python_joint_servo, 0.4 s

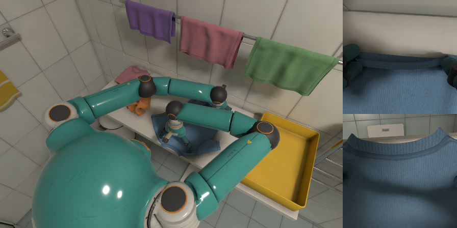R joints 106 45 -81 126 88 -82 10, 339 -37 877, 0 0 -100, -6 100 0, 126, tips 0 -74 146, 12 73 147, -12 72 146. L joints 106 10 -75 54 -125 82 -16, 636 -94 881, 49 11 -86, 10 -99 -7, 93, tips 0 57 145, 12 -53 147, -12 -53 147. Torso joints 431. Base. Camera -22 -296 1667, 48 37 -79, 59 -81 -2
right.servo_j([1.853, 0.791, -1.421, 2.191, 1.545, -1.424, 0.169])
right.gripper.move(0.126)
right.move_thumb(0.000, -0.074, 0.146)
right.move_index(0.012, 0.073, 0.147)
right.move_middle(-0.012, 0.072, 0.146)
left.servo_j([1.858, 0.168, -1.300, 0.945, -2.183, 1.424, -0.272])
left.gripper.move(0.093)
left.move_thumb(0.000, 0.057, 0.145)
left.move_index(0.012, -0.053, 0.147)
left.move_middle(-0.012, -0.053, 0.147)
torso.move(0.431)
base.move(0.000, 0.000, 0.000)

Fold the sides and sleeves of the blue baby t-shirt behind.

right.servo_j([1.850, 0.789, -1.425, 2.190, 1.541, -1.423, 0.170])
right.move_thumb(0.000, -0.073, 0.146)
right.move_index(0.012, 0.071, 0.147)
right.move_middle(-0.012, 0.073, 0.146)
left.servo_j([1.865, 0.148, -1.294, 0.881, -2.176, 1.396, -0.307])
left.gripper.move(0.105)
left.move_thumb(0.000, 0.064, 0.145)
left.move_index(0.012, -0.058, 0.147)
left.move_middle(-0.012, -0.058, 0.147)
